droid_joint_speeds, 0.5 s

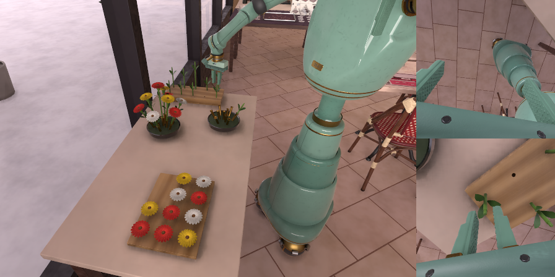R joints 38 56 -65 79 88 -76 5, 399 -418 937, 0 0 -100, 61 -79 0, 22. L joints 5 136 0 117 161 -90 46, 312 386 1394, 0 0 -100, 0 -100 0, 110. Torso joints 548. Base. Camera 835 741 1551, -25 -73 -63, -95 32 0

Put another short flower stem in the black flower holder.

[-0.06, -0.10, -0.01, -0.16, -0.07, 0.12, -0.10, 0.86, 0.00, 0.00, 0.00, 0.00, 0.00, 0.00, 0.00, 0.00, 0.000, 0.000, 0.000, 0.000]
